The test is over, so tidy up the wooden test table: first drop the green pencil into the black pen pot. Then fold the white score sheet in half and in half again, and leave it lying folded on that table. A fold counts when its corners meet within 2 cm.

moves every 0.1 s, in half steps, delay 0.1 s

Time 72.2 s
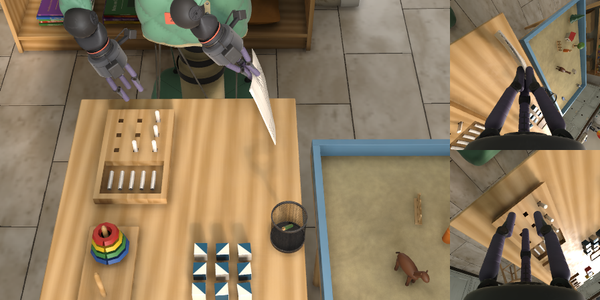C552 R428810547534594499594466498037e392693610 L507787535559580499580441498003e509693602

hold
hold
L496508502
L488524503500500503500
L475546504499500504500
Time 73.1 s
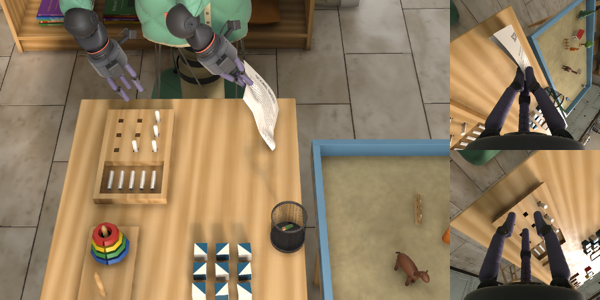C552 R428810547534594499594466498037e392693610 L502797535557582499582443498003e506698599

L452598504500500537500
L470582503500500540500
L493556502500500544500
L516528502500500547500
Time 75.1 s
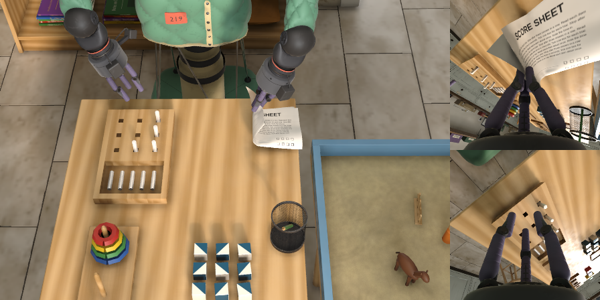C552 R428810547534594499594466498037e392693610 L509816535462593501593538498003e541702601

L499494502
L500478503499500492500
L503456502499500484500
L508432503499500474500
L514414501499500467500
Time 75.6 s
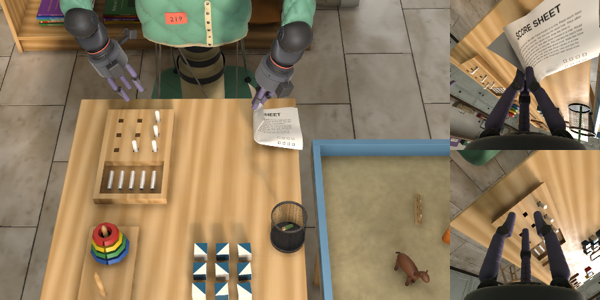C552 R428810547534594499594466498037e392693610 L510811535468595501595532498003e539698603

L529406501499500464500
L544406500499500464500
L560414500501500466500
L567426500500500470500
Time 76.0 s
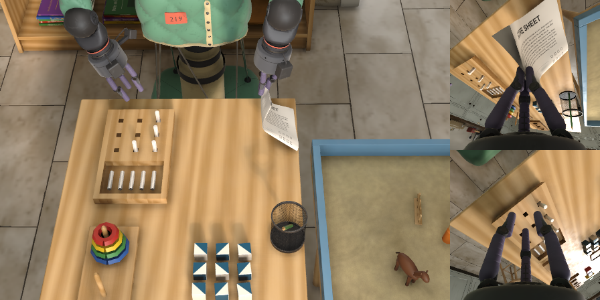C552 R428810547534594499594466498037e392693610 L516797535487599500599513497003e536690609

L564440500499500474500
L552454501500500480500
L534470501
hold
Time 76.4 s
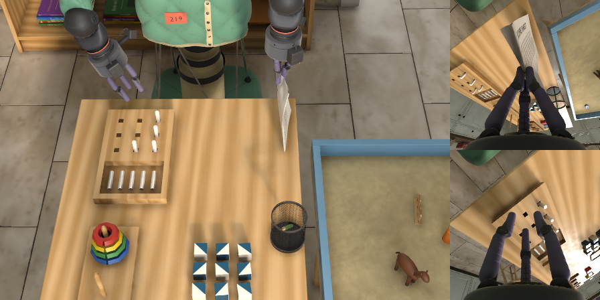C552 R428810547534594499594466498037e392693610 L524790535498600500600502497003e537687611

hold
hold
hold
hold
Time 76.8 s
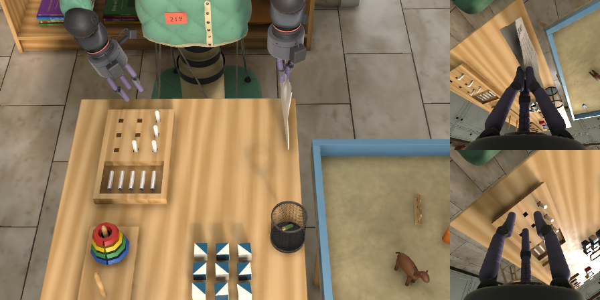C552 R428810547534594499594466498037e392693610 L525789535500600500600500497003e537687612

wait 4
L505506504500500507500
L510514503500498517500
L513516502500498527500
L513514502499500534500
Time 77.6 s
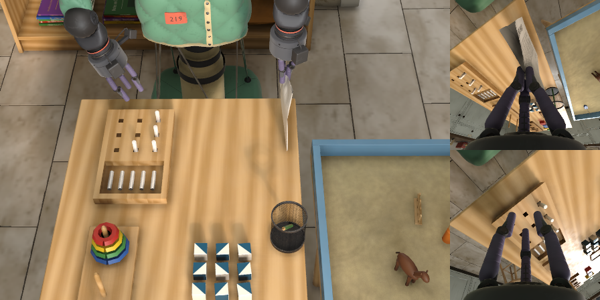C552 R428810547534594499594466498037e392693610 L526790535495600500600505498003e538687612

L509510502500500537500
L506508502500500537500
L504510501500500537500
L504512501500500537500
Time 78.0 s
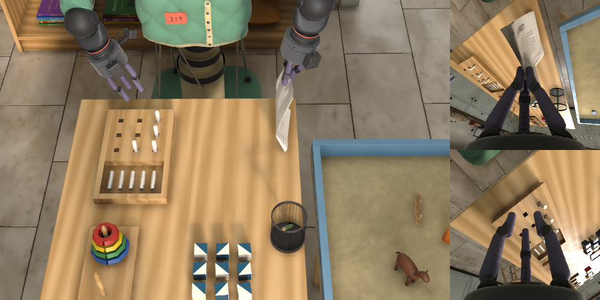C552 R428810547534594499594466498037e392693610 L528793535476597501597524498003e543690611

L504516501500500537500
L504518501500500537500
L504518501500500537500
L503520502500500537500
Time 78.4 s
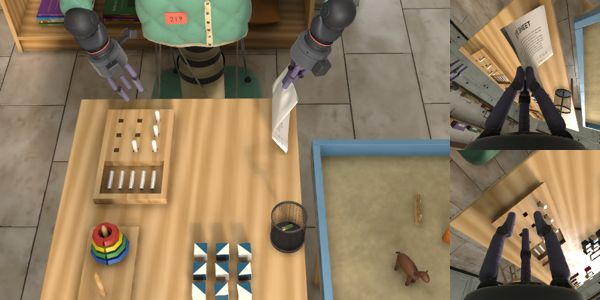C552 R428810547534594499594466498037e392693610 L528796535454589501589546498003e549696609

L503522502500500537500
L503522502501500536500
L503516502500500527500
L502506501
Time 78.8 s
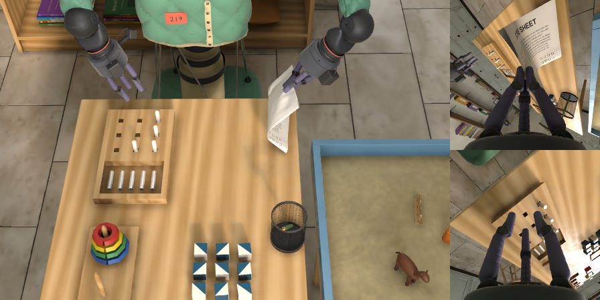C552 R428810547534594499594466498037e392693610 L529800535439580502580561498003e553701606

hold
hold
hold
hold
L490512497501506508500
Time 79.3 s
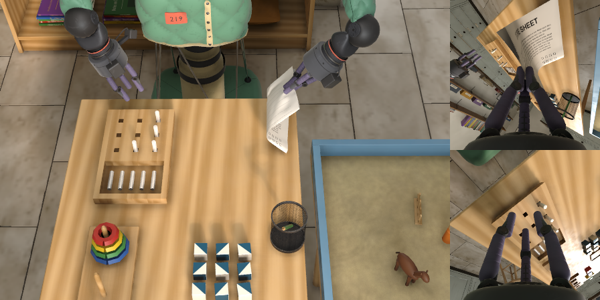C552 R428810547534594499594466498037e392693610 L529800535436577501577564498003e555704606

L482526494503512517500
L478540493503514527500
L478546493503512530500
L482546497502506531500
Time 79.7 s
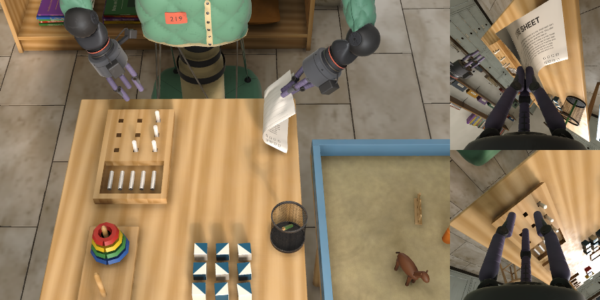C552 R428810547534594499594466498037e392693610 L527805534429571506570571495003e556713600

L487544500501502528500
L492530501500500520500
hold
hold
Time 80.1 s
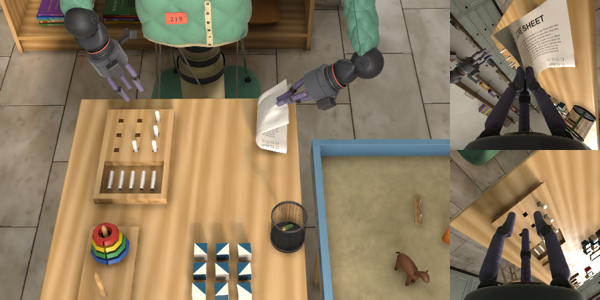C552 R428810547534594499594466498037e392693610 L525811533421560508560580494003e558721597

hold
hold
L498514503501500508500
L498530503503502517500
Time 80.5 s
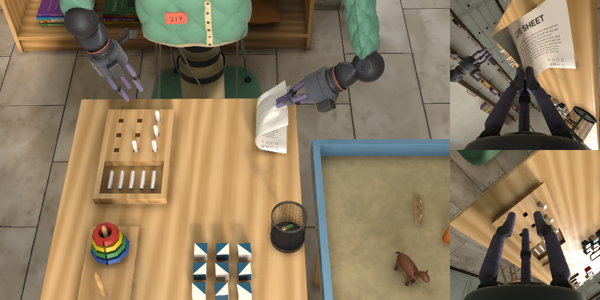C552 R428810547534594499594466498037e392693610 L525812533420559508559581494003e558722596

L498548503502502521500
L500556503501500523500
L504558501501500518500
L509558502501498516500
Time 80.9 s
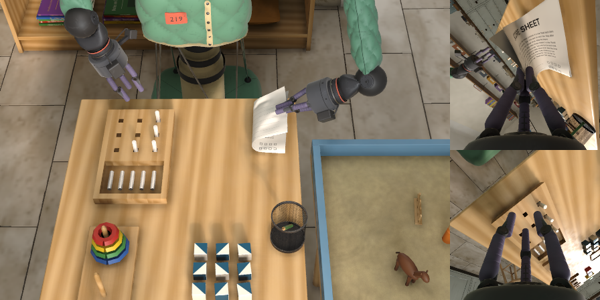C552 R428810547534594499594466498037e392693610 L525820533414550509549587495003e559732594

L512554501500500510500
L510548503500500507500
L506530502499500504500
L503514502
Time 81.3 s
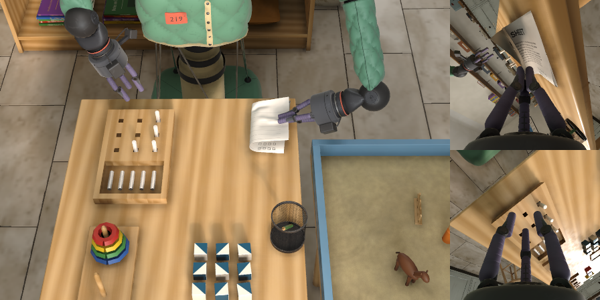C552 R428810547534594499594466498037e392693610 L527829533411544510544590495003e561746592

hold
hold
hold
R513498502502500501500 L499498502
R530500503500502503500
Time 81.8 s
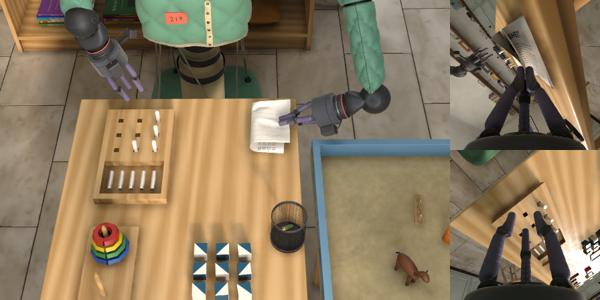C552 R428810547534594499594466498037e392693610 L527830533411544509543590495003e561747592

R559504501501502506500 L499500502
R584508500501504508500 L499502502
R609512501500504510500 L499504502
R626512501500504513500 L499504502500502500500
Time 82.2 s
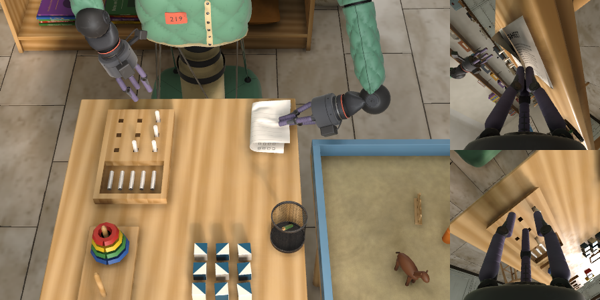C552 R438811547531595499595469496037e399693607 L527830533411544510543590495003e561748592

R638514502500504513500 L497504500
R640512502500504513500 L497504500
R642514503500506513500 L497504500
R640514502500506513500 L496504502
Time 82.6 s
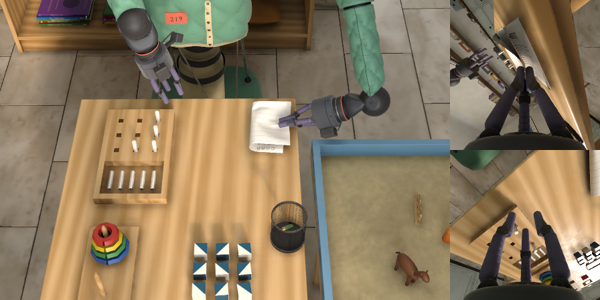C552 R457814547525597499597475494037e410695603 L527831533411544510543590495003e560749591

R640514502500506513500 L498504503
R640514502500504513500 L498504503500502500500
R640514502500504513500 L498506503
R639514503499504512500 L497504500
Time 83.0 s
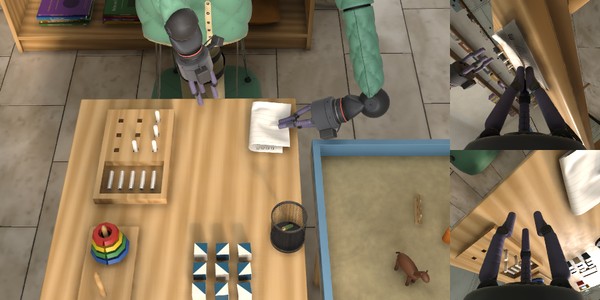C552 R482817546516599500598484491037e433701599 L527833533411544511543590495003e560751591

R632512503499506512500 L497504500
R620510502500504510500 L497502500
R596508501500504507500
R570506502501502506500 L498500503
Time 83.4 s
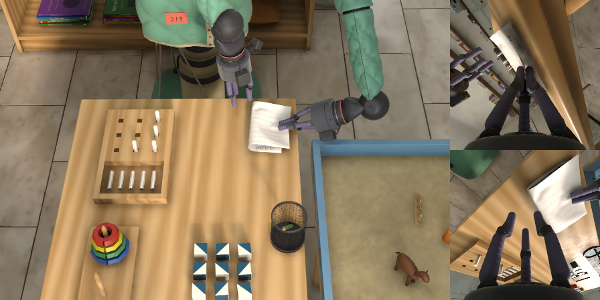C552 R503819546509600500599491488037e450708598 L527834533411544511543590495003e560752591

R540502503
hold
hold
hold
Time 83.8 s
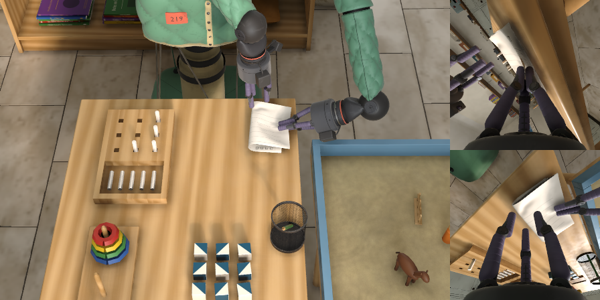C552 R510820546507600500599493487037e454711598 L527834533411543511543590495003e560752591

hold
hold
hold
R496496502
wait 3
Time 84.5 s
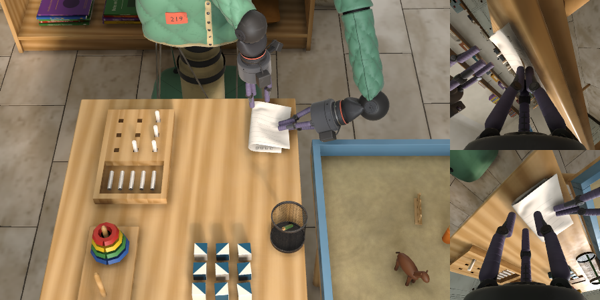C552 R510820546507600500599493487037e454711598 L527834533411543511543590495003e560752591

hold
R485488504 L494486501500500497500
R472480504 L489472502
R466474505 L482456501499500494500
R468474506 L475446504499500492500
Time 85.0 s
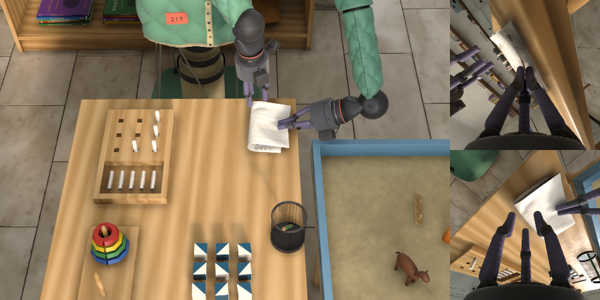C552 R507818547507600500599493487037e451708599 L526832533411545511544589495003e559748591

R474480505 L471442506498500489500
R479484505 L469442505498500489500
R482488504 L471448506498500489500
R485490504 L474456505
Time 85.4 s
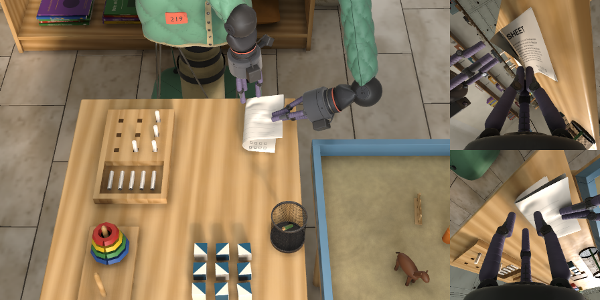C552 R504816547507600500599493487037e449705600 L521823533414550510550587494003e558736592

R490492503 L482470504499500494500
hold
hold
hold
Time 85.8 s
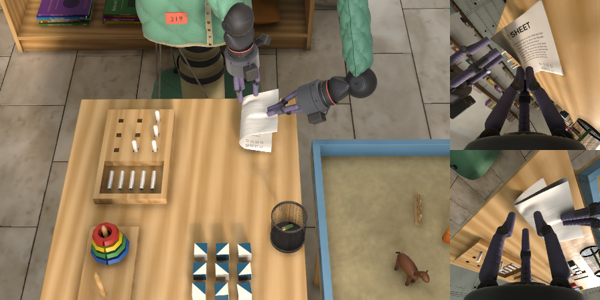C552 R503815547507600500599493487037e448705600 L519820533415552510552585494003e557731593

hold
hold
hold
L498494503
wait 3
